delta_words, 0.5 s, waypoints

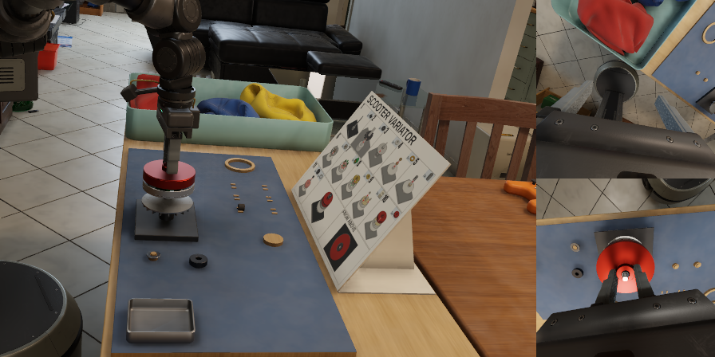R -124 481 1116, 0 100 0, -32 0 95, 29. L -319 299 1624, 0 100 0, 52 0 -85, 110. Base. Camera 623, 5 40 92, 99 -13 0

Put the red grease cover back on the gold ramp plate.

R down 1 close 5 L right 0 B500500500
